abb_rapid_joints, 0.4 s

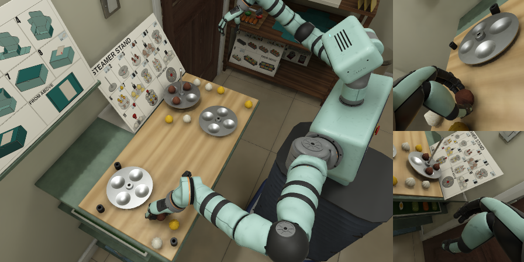R joints 78 50 -20 75 111 -110 21, 642 -227 1027, 0 0 -100, 71 71 0, 45, tips 12 11 105, 20 68 105, 5 68 106. L joints 95 124 -105 119 74 -59 94, 402 560 884, 0 0 -100, -71 -71 0, 28, tips 13 -20 104, 20 -60 105, 5 -60 105. Torso joints 168. Base. Camera 126 767 1795, 33 -49 -81, -81 -58 1
T_ROB_R: MoveAbsJ [78.4,50.1,-19.9,75.1,110.8,-109.8,21.1], vmax, fine, tool0;
T_ROB_R: g_MoveTo 44.6;
T_ROB_R: Set_thumb [12.5,10.8,104.9];
T_ROB_R: Set_index [20.4,67.7,105.3];
T_ROB_R: Set_middle [5.3,68.2,105.7];
T_ROB_L: MoveAbsJ [95.0,124.2,-105.1,119.3,73.6,-58.7,93.7], vmax, fine, tool0;
T_ROB_L: g_MoveTo 27.6;
T_ROB_L: Set_thumb [12.9,-19.9,104.1];
T_ROB_L: Set_index [19.9,-59.9,105.0];
T_ROB_L: Set_middle [5.2,-60.5,105.0];
Set_torso [167.7];
Set_base [0.0,0.0,0.0];

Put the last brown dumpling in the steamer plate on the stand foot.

T_ROB_R: MoveAbsJ [78.4,50.1,-19.9,75.0,110.8,-109.8,21.0], vmax, fine, tool0;
T_ROB_R: g_MoveTo 45.0;
T_ROB_R: Set_thumb [12.6,10.9,104.9];
T_ROB_R: Set_index [20.3,67.9,105.3];
T_ROB_L: MoveAbsJ [95.8,122.6,-101.9,121.9,76.2,-64.7,98.0], vmax, fine, tool0;
T_ROB_L: g_MoveTo 12.0;
T_ROB_L: Set_thumb [12.9,-29.5,102.3];
T_ROB_L: Set_index [18.9,-54.4,104.0];
T_ROB_L: Set_middle [5.3,-54.0,103.0];
Set_base [0.2,0.0,0.0];
